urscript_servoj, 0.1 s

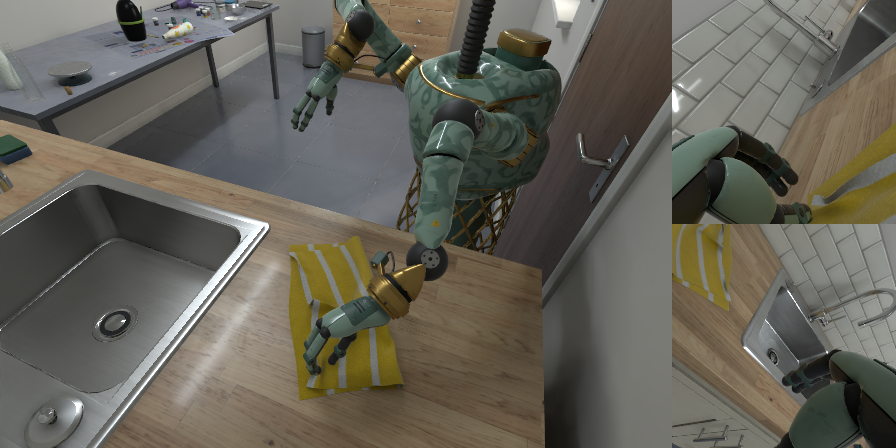R joints 141 30 75 113 95 71 -129, 388 -60 1071, 16 -22 -96, 88 48 3, 81, tips 13 -11 103, 18 86 105, 3 90 105. L joints 123 11 -38 79 -53 36 56, 551 403 952, 40 17 -90, -91 -7 -42, 18, tips 13 -24 104, 18 -55 105, 3 -54 105. Torso joints 644. Camera 638 630 1441, -30 -67 -68, -92 39 2
servoj([2.4681, 0.5231, 1.3018, 1.9794, 1.6558, 1.2333, -2.2583]) # right
rq_move(0) # right
set_thumb([0.013, -0.011, 0.103]) # right
set_index([0.018, 0.086, 0.105]) # right
set_middle([0.003, 0.090, 0.105]) # right
servoj([2.1416, 0.1896, -0.6697, 1.3763, -0.9248, 0.6327, 0.9688]) # left
rq_move(199) # left
set_thumb([0.013, -0.024, 0.104]) # left
set_index([0.018, -0.055, 0.105]) # left
set_middle([0.003, -0.054, 0.105]) # left
set_torso([0.644])

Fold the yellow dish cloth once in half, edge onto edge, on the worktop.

set_thumb([0.013, -0.010, 0.103]) # right
set_index([0.018, 0.089, 0.104]) # right
set_middle([0.004, 0.090, 0.105]) # right
servoj([2.2062, 0.2080, -0.6679, 1.3356, -1.1571, 0.5527, 1.1826]) # left
rq_move(193) # left
set_thumb([0.013, -0.023, 0.104]) # left
set_index([0.018, -0.056, 0.105]) # left
set_middle([0.003, -0.055, 0.105]) # left
